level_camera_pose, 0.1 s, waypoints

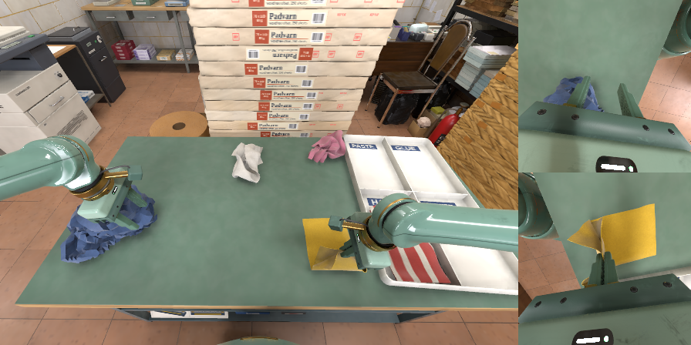R 218 530 208, -14 98 12, 1 -12 99, 2. L -302 456 273, 18 98 8, 0 8 -100, 50. Base. Head 0 48. Camera 1458, 0 74 67, 100 0 0
R555632302486598512501488599002 L424614318518598508500508400050 B500500500 E500500

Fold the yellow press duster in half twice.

R555632310487599495501505600000 L425614318518598506499506400050 E496500
